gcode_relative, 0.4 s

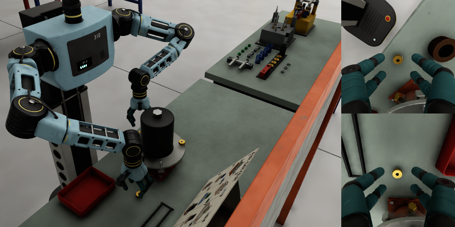R 488 -198 67, 0 6 -100, -100 -8 0, 46, tips 18 -31 132, 19 31 131, -19 32 131, -19 -31 131. L 272 101 69, 3 -4 -100, 79 62 0, 46, tips 19 31 131, 19 -31 131, -19 -31 131, -19 32 131. Base. Camera 971 -743 953, -43 67 -61, 83 56 3

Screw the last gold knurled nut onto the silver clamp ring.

T1 G91 G1 X-0.1 Y-0.6 Z0.2 A0.1 B0.3 C0.0 S46.8
T2 G91 G1 X0.1 Y0.1 Z-0.9 A0.0 B0.0 C0.0 S46.1
